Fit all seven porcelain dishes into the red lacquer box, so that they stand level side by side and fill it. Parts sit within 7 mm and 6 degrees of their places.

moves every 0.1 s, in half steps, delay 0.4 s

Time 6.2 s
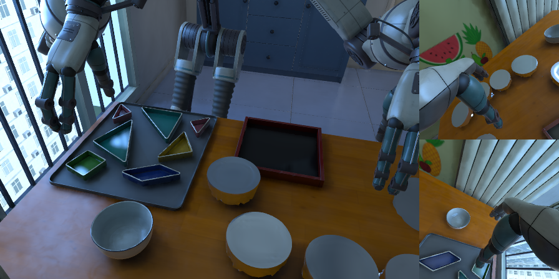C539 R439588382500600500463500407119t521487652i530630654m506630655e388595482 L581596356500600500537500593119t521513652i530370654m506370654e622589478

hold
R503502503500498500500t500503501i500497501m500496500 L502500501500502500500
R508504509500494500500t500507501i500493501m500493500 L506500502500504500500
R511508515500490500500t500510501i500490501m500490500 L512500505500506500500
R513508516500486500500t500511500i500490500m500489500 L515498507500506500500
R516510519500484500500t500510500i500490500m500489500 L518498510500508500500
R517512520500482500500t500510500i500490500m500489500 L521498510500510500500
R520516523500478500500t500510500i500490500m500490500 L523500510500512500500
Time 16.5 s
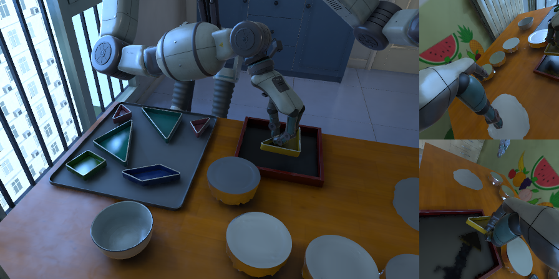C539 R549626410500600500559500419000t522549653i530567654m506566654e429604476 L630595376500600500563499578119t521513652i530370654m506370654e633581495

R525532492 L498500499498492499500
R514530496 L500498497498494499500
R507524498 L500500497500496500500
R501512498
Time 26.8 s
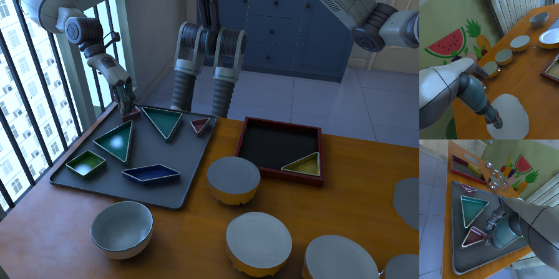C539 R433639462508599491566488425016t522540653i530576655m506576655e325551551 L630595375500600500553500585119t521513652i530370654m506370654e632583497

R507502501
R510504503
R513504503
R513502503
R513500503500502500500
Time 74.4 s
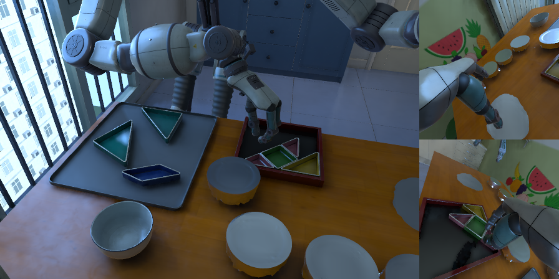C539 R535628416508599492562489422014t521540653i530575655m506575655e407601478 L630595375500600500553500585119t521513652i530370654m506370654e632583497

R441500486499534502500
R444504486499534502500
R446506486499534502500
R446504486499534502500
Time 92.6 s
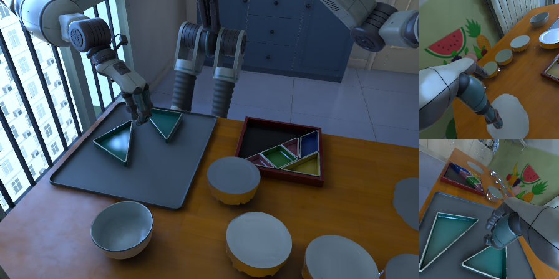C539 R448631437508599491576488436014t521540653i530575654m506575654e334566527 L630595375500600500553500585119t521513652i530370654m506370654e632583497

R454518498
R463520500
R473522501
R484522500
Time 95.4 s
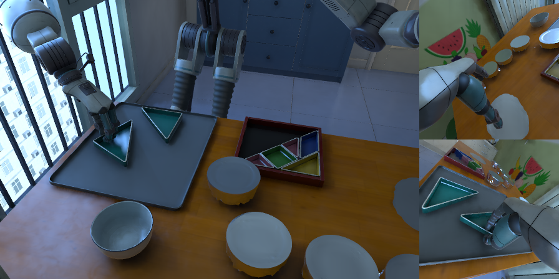C539 R424645436507600494578490438014t521540653i530575654m506575654e329557535 L630595375500600500553500585119t521513652i530370654m506370654e632583497

Rt500504500m500495500
Rt500504500i500495500m500496500
Rt501505498i500497499m500498499
Rt502518493i499489495m500494496
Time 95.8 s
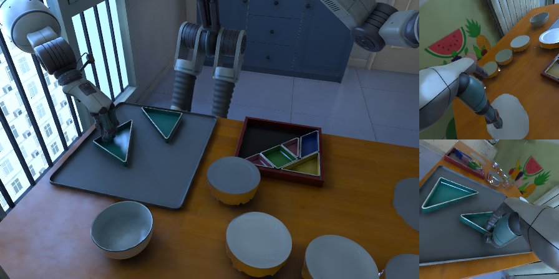C539 R424645436507600494578490438005t521545653i530571654m506570654e329557535 L630595375500600500553500585119t521513652i530370654m506370654e632583497

Rt504530486i499482491m501490494
Rt504533485i499480491m501489494
Rm501488494
hold
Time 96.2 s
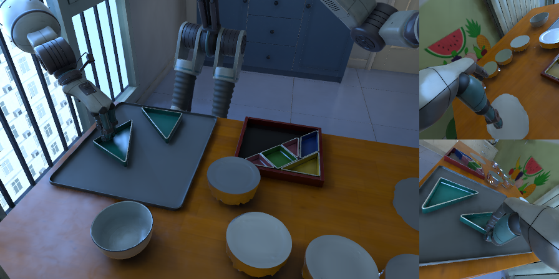C539 R424645436507600494578490438000t521547654i530567655m506567655e329557535 L630595375500600500553500585119t521513652i530370654m506370654e632583497

Ri500480490
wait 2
R500494500
R499488502500500497500
R500482500497500495500
R502478501495500493500
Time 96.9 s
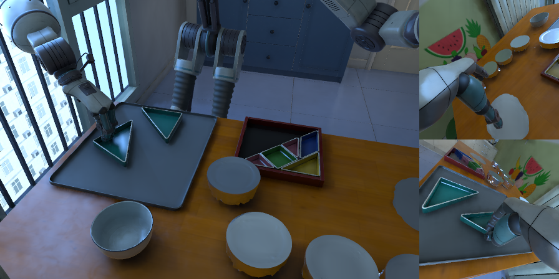C539 R424646436507600494578490438000t521549652i529566654m506567654e329557535 L630595375500600500553500585119t521513652i530370654m506370654e632583497

R504474501495500493500
R504472498495500493500
R505474497497500495500
R507476495495500496500
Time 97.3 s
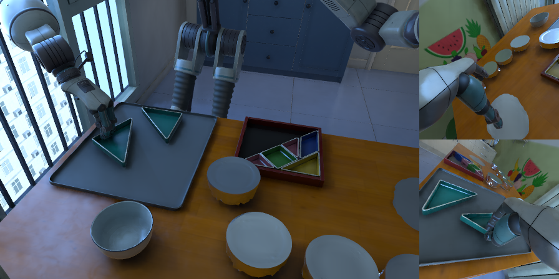C539 R424643436510599492578488438000t521550652i529567654m506567654e328556536 L630595375500600500553500585119t521513652i530370654m506370654e632583497

R508480497497500497500
R508486497
hold
hold
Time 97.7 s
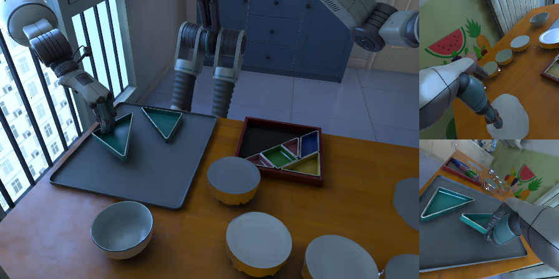C539 R426637435513599489577483439000t521550652i529567654m506567654e327555538 L630595375500600500553500585119t521513652i530370654m506370654e632583497

hold
R506492500
R514486499
R523484498498498499500
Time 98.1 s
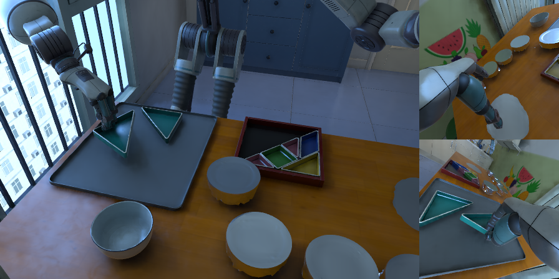C539 R427635435514598489577482439000t521550652i529567654m506567654e327554538 L630595375500600500553500585119t521513652i530370654m506370654e632583497

R530486499500494500500
R535486499500490500500
R539486497498488499500
R545488499500484497500
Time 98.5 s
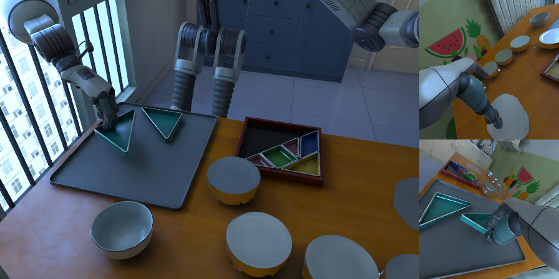C539 R429633435514598489577482439000t521550652i529567654m506567654e327555537 L630595375500600500553500585119t521513652i530370654m506370654e632583497

R550488501501484498500t503530486e511504457
R554486502501482498500
R557486501498480499500
R561486503498480499500
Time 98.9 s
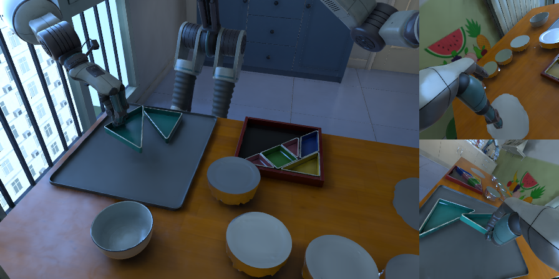C539 R436631434515598489581481445000t521550652i529567654m506567654e329556533 L630595375500600500553500585119t521513652i530370654m506370654e632583497

R563488504500480497500
R564490502501478498500
R568492501501476498500e529510435
R572494502500476497500
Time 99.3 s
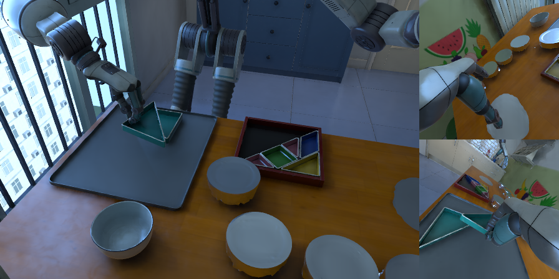C539 R448628435517598491588481457000t521550652i529567654m506567654e331558523 L630595375500600500553500585119t521513652i530370654m506370654e632583497

R575498504500476497500
R576500507498474499500
R577496503498474499500
R578494501500474497500e549512428
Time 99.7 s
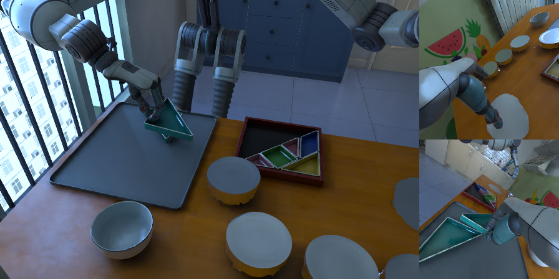C539 R462626435519598495594480471000t521550652i529567654m506567654e337561511 L630595375500600500553500585119t521513652i530370654m506370654e632583497

R581494498501476498500
R582496500501474498500
R582498500500474497500
R580500503498474499500
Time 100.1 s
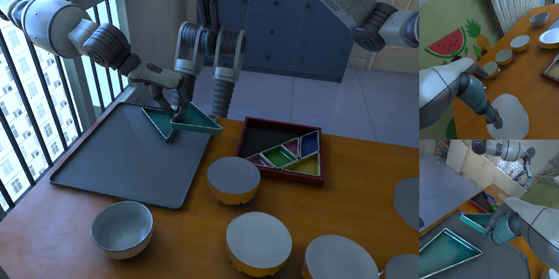C539 R478626436520598498597479490000t521550652i529567654m506567654e346565498 L630595375500600500553500585119t521513652i530370654m506370654e632583497

R577502503498476499500
R575504501500476497500e568510442
R572504502501476498500
R572504499498476499500
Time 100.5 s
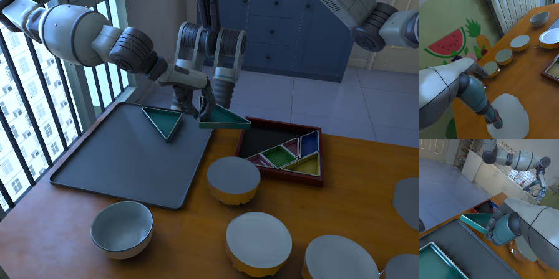C539 R496626436521598502597479508000t521550652i529567654m506567654e358568483 L630595375500600500553500585119t521513652i530370654m506370654e632583497

R574504500498476499500
R571504500500478497500
R567502499500480497500
R562504498500480500500
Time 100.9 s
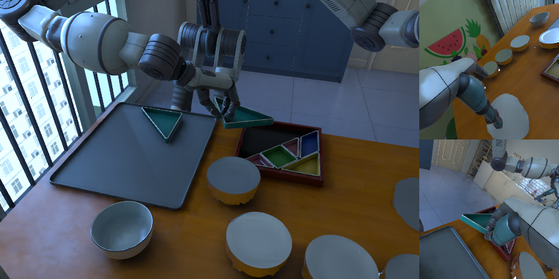C539 R511627437521598506594478526000t521550652i529567654m506567654e373570471 L630595375500600500553500585119t521513652i530370654m506370654e632583497

R559504496500480500500e573500465
R555508497498482499500
R551512499498484499500
R546514502500488500500
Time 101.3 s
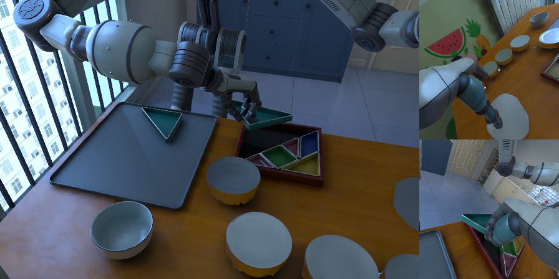C539 R526628437521597509588477541000t521550652i529567654m506567654e389574462 L630595375500600500553500585119t521513652i530370654m506370654e632583497

R540512503500492500500
R533514502
R526516501
R518516500e517504499
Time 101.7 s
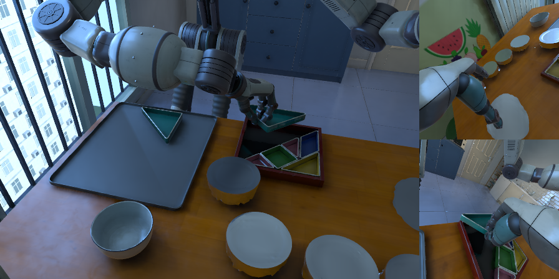C539 R538630436520597511582477552000t521550652i529567654m506567654e403575456 L630595375500600500553500585119t521513652i530370654m506370654e632583497

R513514498
R507508498
hold
hold
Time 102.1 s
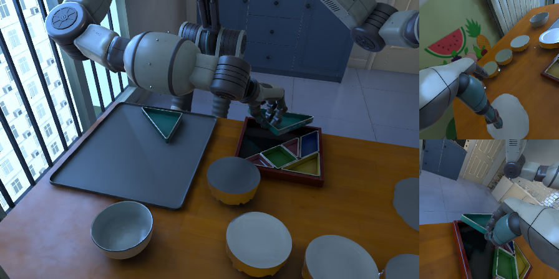C539 R544634437519597512581477554000t521550652i529567654m506567654e412577455 L630595375500600500553500585119t521513652i530370654m506370654e632583497

hold
R500500500501500498500
R503504500t502529486m501487493
R504510498
R504510495501502498500
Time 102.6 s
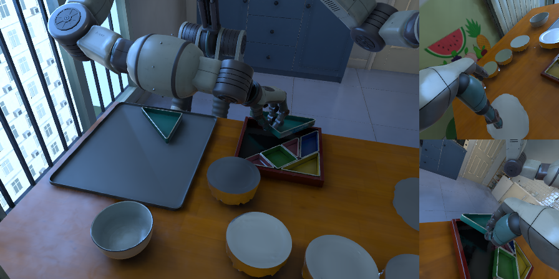C539 R545635437519597512581478554000t521550652i529567654m506567654e413577455 L630595375500600500553500585119t521513652i530370654m506370654e632583497

R501510496
R500510497500500497500
R498510499
R498508499
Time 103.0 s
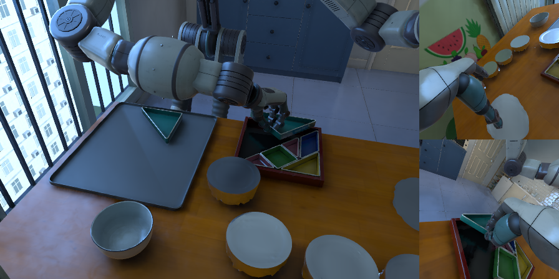C539 R546637436520597512581477553000t521550652i529567654m505567654e414578455 L630595375500600500553500585119t521513652i530370654m506370654e632583497

R500508500
R500510500
R499510502
R499510502
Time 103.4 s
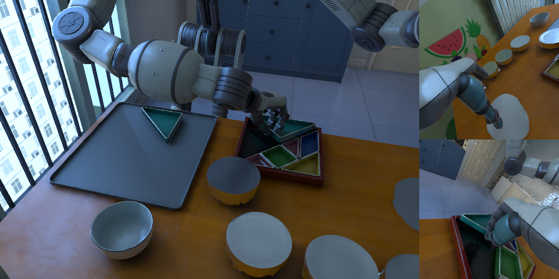C539 R546639436521597512581476553000t521550652i529567654m505567654e414580456 L630595375500600500553500585119t521513652i530370654m506370654e632583497

R502508501
R504506501
R504502501
R503502500
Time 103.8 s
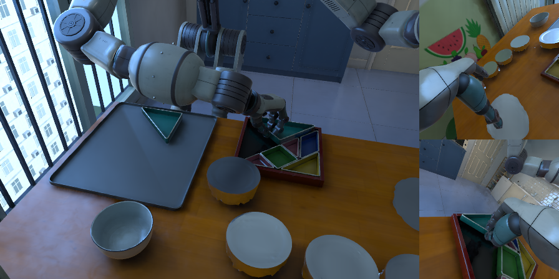C539 R546641436521597512581476553000t521550652i529567654m505567654e415581457 L630595375500600500553500585119t521513652i530370654m506370654e632583497

R503502500
R504504501
R504504501e509514508
R504502501e510522513
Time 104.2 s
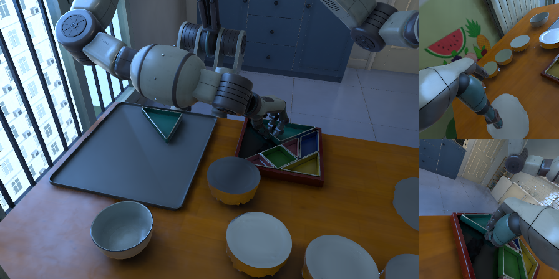C539 R547643436521597512581476553000t521550652i529567654m505567654e416582457 L630595375500600500553500585119t521513652i530370654m506370654e632583497

R503502500
R500504500
R498504499
R500504500
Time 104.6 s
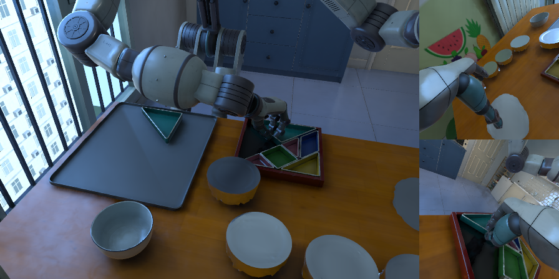C539 R547644436521597512581476553000t521550652i529567654m505567654e417583458 L630595375500600500553500585119t521513652i530370654m506370654e632583497

R500502500
Rt502529487
R500500500
hold
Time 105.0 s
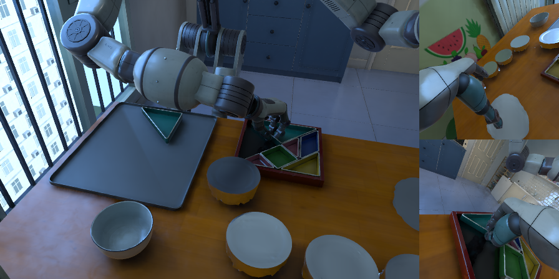C539 R548644436521597512581476553000t521550652i529567654m505567654e417585459 L630595375500600500553500585119t521513652i530370654m506370654e632583497

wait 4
Rt501518493i500487495m501492496
Rt500503499i500498499m500499499
Rt500499500i500501500m500501500
hold
Ri500500499m500501500
Rt500499500i500501500
Rt500496500i500504500m500504500
Rt500493500i500506500m500506499
Rt501492501i501505501m500506500
Rt501492501m501503500
R497500500t501493501
R497500500t501493502
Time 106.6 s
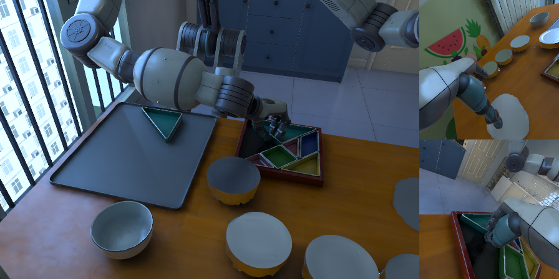C539 R548644436521597512581476553003t521547652i529571654m505570655e417585460 L630595375500600500553500585119t521513652i530370654m506370654e632583497

R496498499
R498500499
Rt500497501
R500502500
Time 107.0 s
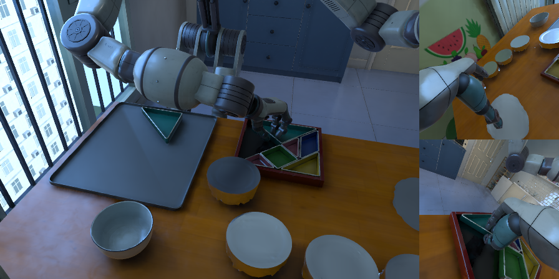C539 R548644436521597512581476553014t521541652i530576655m506575654e417585459 L630595375500600500553500585119t521513652i530370654m506370654e632583497

Rt499499500
R500498500t499495500i500503499m500504500
R500486500t499491500i500506499m500507500
R497472500499500502500t500489500i500510500m500510500
R492458503i500511500m500510500
R481452507500502503500m500507500
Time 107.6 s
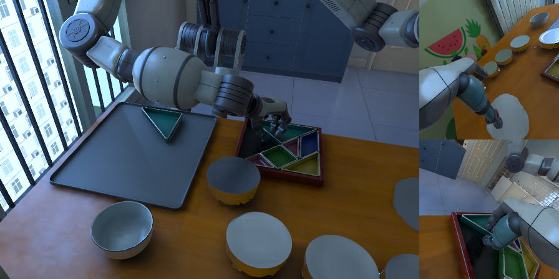C539 R547643436521597512581476553017t522538654i530576655m506575654e417585459 L630595375500600500553500585119t521513652i530370654m506370654e632583497

R463456513499504504500t500499499i500504500
R443464517498504506500e438472499
R428474522498504506500m500501500
R418478525496504507500
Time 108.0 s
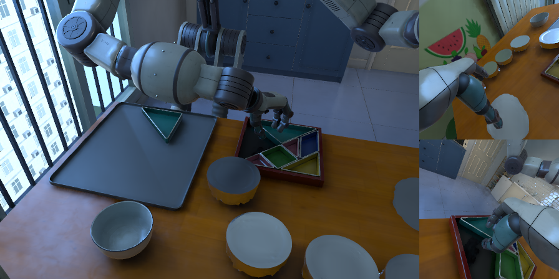C539 R546638436520597512581477553038t521527654i530585654m506585654e415583458 L630595375500600500553500585119t521513652i530370654m506370654e632583497

R413486528498506509500e416478520
R410490528498506509500
R409496530498504509500
R407502531498504509500e418478537
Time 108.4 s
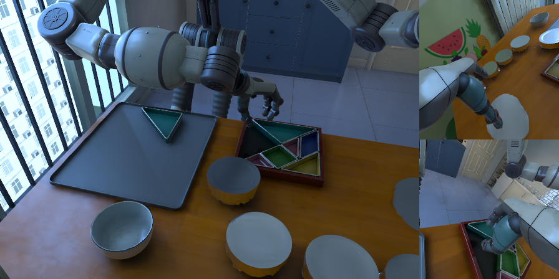C539 R535630440517598509584481551042t521526653i530589654m506589654e403577458 L630595375500600500553500585119t521513652i530370654m506370654e632583497

R406504530498506509500
R403504527498506509500
R403506527498506509500e421474548
R407506525497504510500
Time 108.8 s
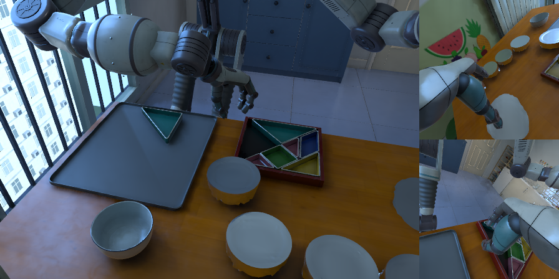C539 R516628446511599506587487548042t521526653i530589654m506589654e384573464 L630595375500600500553500585119t521513652i530370654m506370654e632583497

R412508522498504509500
R419514517498504509500
R427516514498504509500
R436518513499504507500
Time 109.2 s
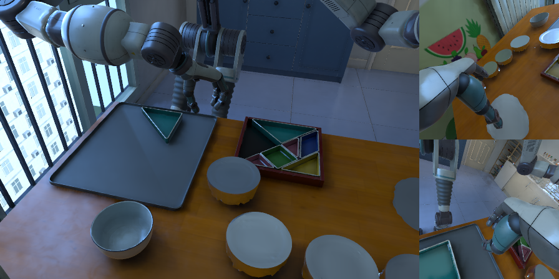C539 R496629452506600502590494544042t521526653i530589654m506589654e367568474 L630595375500600500553500585119t521513652i530370654m506370654e632583497

R444522510e464488535
R457528508
R473530503499500502500
R490528502
